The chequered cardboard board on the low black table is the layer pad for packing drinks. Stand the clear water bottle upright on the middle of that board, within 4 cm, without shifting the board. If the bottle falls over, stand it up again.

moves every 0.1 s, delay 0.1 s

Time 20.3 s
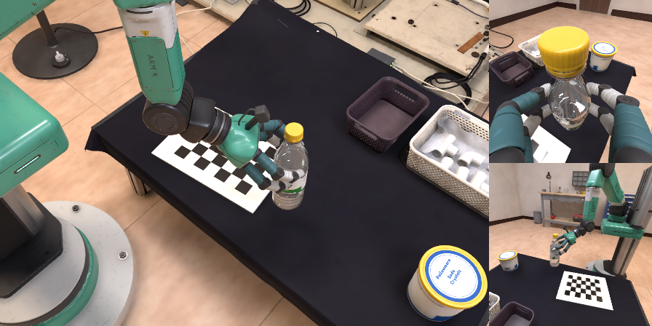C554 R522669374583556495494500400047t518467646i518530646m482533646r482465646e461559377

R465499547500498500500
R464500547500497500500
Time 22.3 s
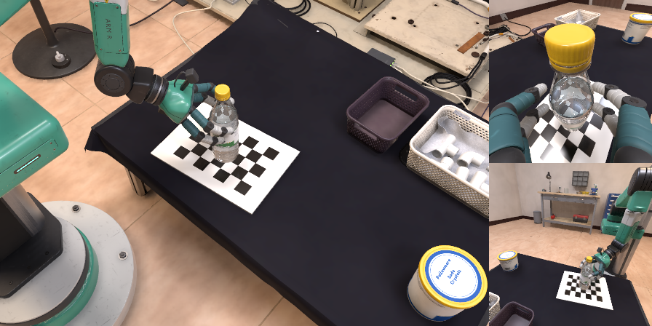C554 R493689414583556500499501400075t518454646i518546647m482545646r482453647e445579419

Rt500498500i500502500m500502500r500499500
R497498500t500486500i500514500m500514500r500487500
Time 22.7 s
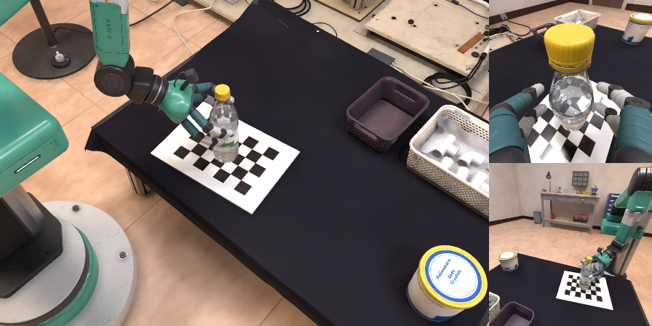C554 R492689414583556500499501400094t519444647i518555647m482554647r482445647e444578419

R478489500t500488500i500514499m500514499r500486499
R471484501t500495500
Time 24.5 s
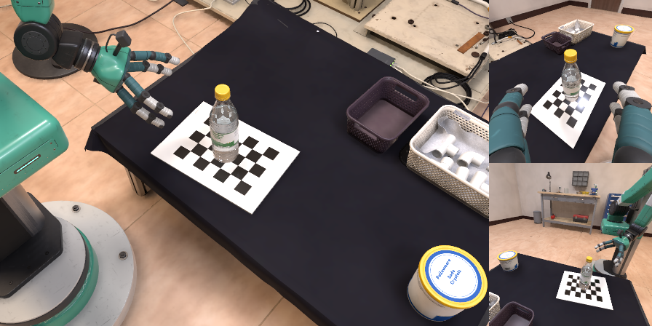C554 R464667414583556500499501400126t519426647i518574646m482573646r482426646e417557425

hold
hold
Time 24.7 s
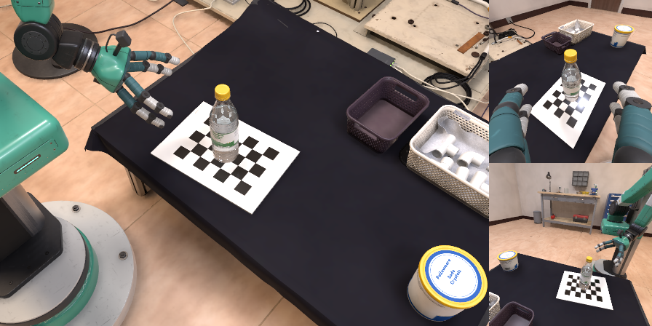C554 R464667414583556500499501400126t519426647i518574646m482573646r482426646e417557425

done
